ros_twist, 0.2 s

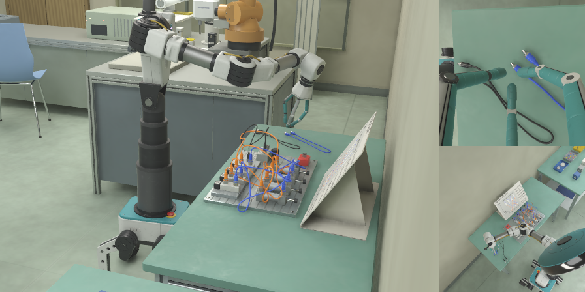R 584 88 59, -29 20 -94, 76 -54 -35, 19, tips 0 -16 200, 14 8 200, -14 8 199. Base. Camera 683 -2142 787, -17 92 -36, 98 19 3

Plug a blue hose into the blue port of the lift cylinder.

twist: {linear: {x: 0.003, y: 0.000, z: -0.055}, angular: {x: 0.00, y: 0.00, z: 0.00}}
gripper: {position: 0.020}
thumb: {thumb_x: 0.000, thumb_y: 0.000, thumb_z: 0.000}
index: {index_x: 0.000, index_y: 0.000, index_z: 0.000}
middle: {middle_x: 0.000, middle_y: 0.000, middle_z: 0.000}
cmd_vel: {linear: {x: 0.000, y: 0.000}, angular: {z: 0.00}}
